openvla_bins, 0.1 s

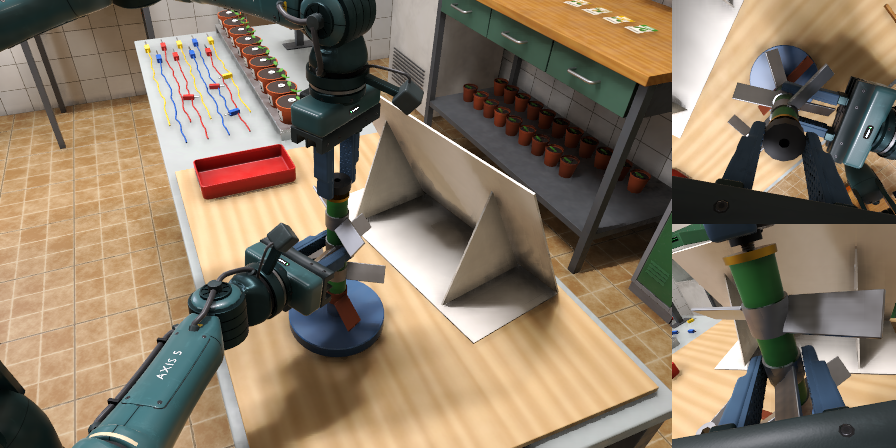R -1 30 732, 62 -35 70, 78 40 -49, 33. L 1 -55 667, -1 77 64, -62 49 -61, 35. Camera 656, 0 -77 -63

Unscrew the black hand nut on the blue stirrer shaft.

128 128 128 128 128 128 0 128 128 128 128 98 104 0
